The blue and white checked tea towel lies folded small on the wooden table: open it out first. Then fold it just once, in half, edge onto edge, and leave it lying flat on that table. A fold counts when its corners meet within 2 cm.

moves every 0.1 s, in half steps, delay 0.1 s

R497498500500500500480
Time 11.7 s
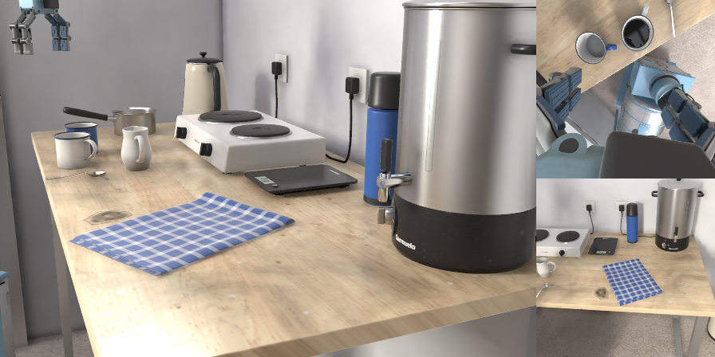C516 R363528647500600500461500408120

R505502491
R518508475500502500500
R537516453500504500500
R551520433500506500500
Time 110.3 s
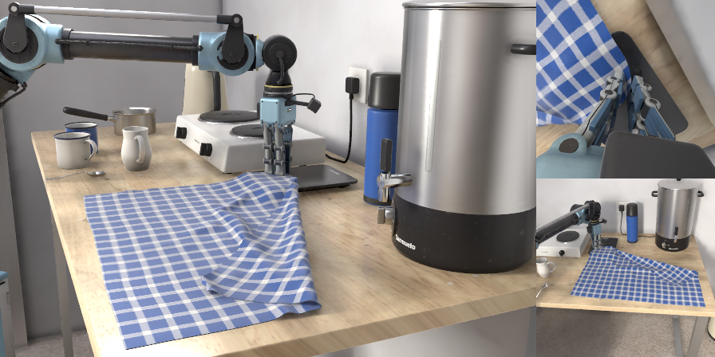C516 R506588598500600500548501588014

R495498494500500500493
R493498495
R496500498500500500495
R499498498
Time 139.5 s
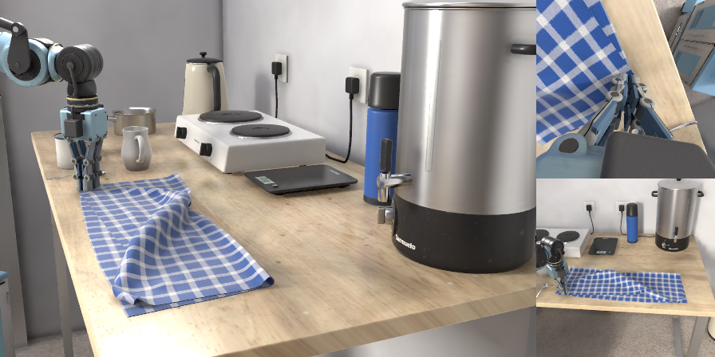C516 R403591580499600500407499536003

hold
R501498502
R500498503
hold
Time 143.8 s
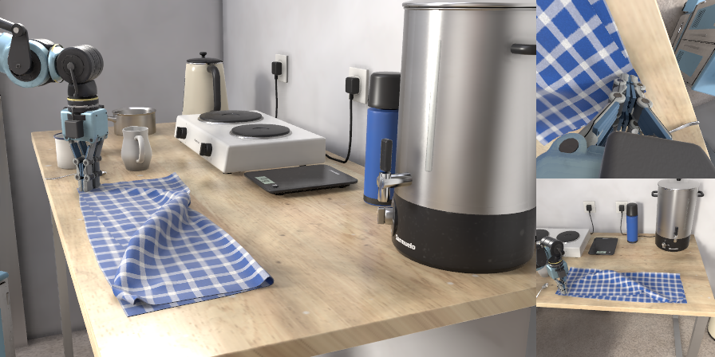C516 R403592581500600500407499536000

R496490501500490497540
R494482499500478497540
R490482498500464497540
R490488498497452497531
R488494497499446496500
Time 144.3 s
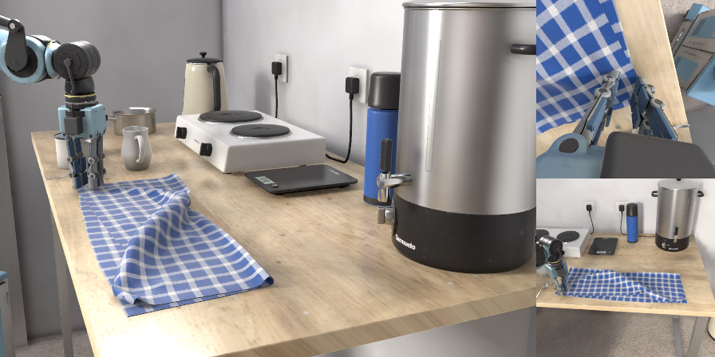C516 R402590581501600501402501522039

R489496499499448496500
R490500500499462498500
R493506501499478498500
R497506500500490500500
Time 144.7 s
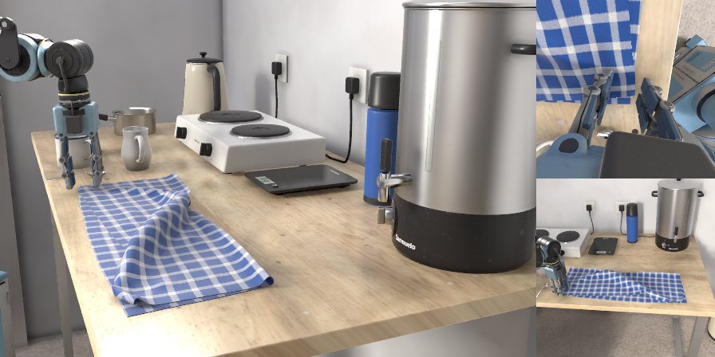C516 R400589580503600500401503485045

hold
hold
hold
R497498500
R496502501
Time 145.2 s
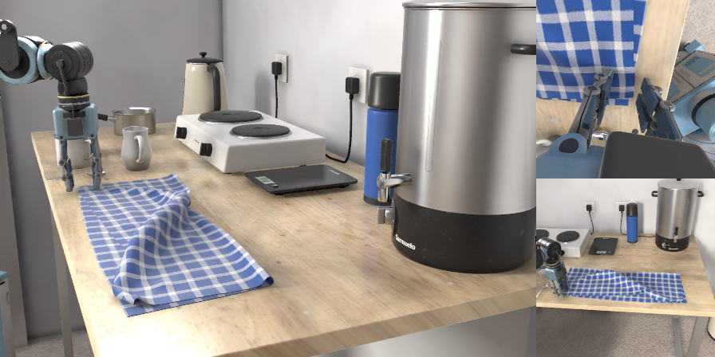C516 R400590580503600501402503482045

R496504501
R498506501
R498506501
R498508501
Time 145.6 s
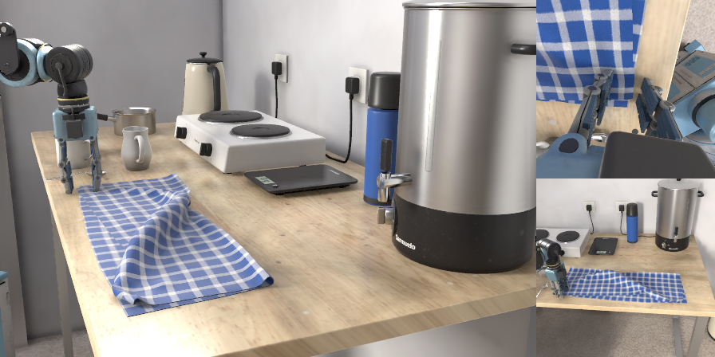C516 R400592580503600501402503482045

R498498501
hold
hold
hold
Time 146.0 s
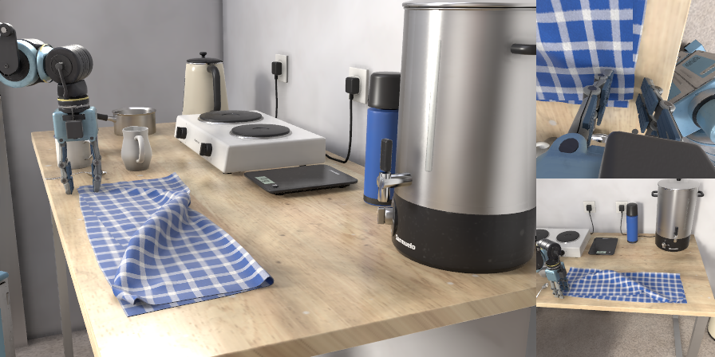C516 R400592580503600501402503482044

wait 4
R500500503499500498491
R503500503
R504498502500500500483
R507500502
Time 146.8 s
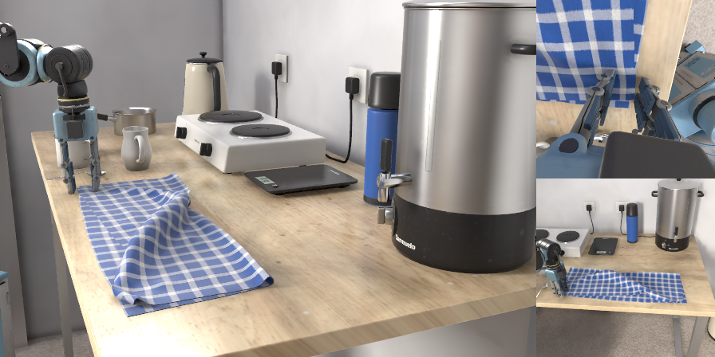C516 R400592580504600500402503482035

R505500503
R504500505
hold
hold
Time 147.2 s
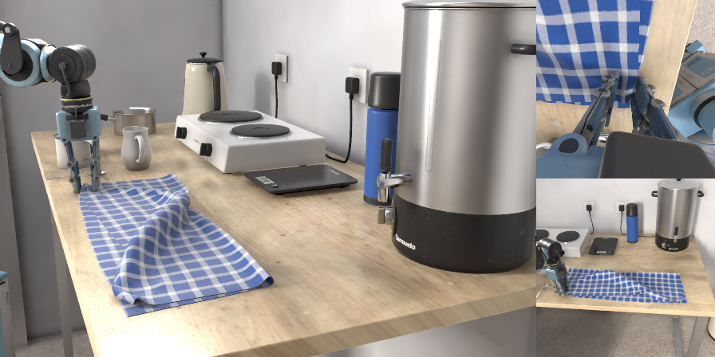C516 R401592581503600500402503482026

R498500501498500501500
R500498500499500508500
R501496502498500514490
R505498503499500511500
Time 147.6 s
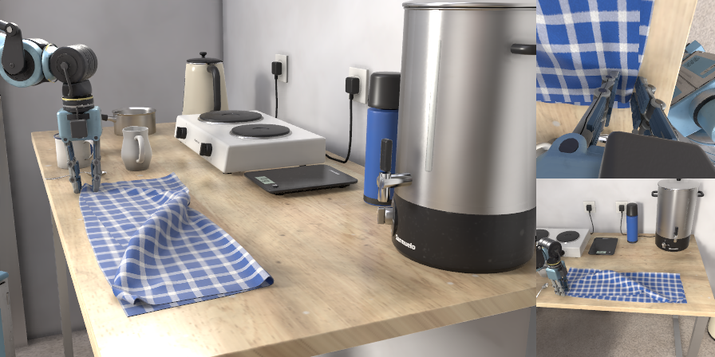C516 R402591580499600500402499483026

R507498505498500504490
R507498502498500501492
R507498502500500500493
R507498502
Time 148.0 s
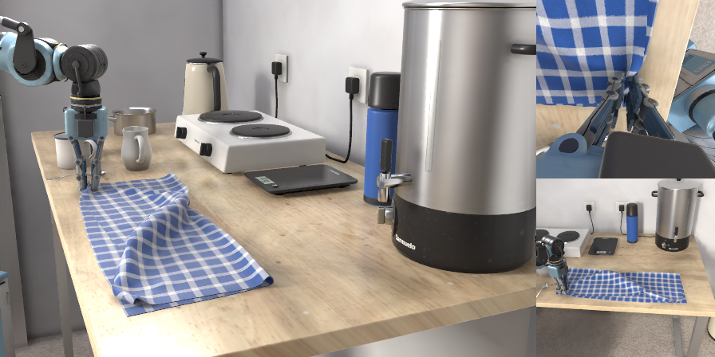C516 R403591581496600499402496482005

R504496502500500500495
R503498500
hold
R498498501
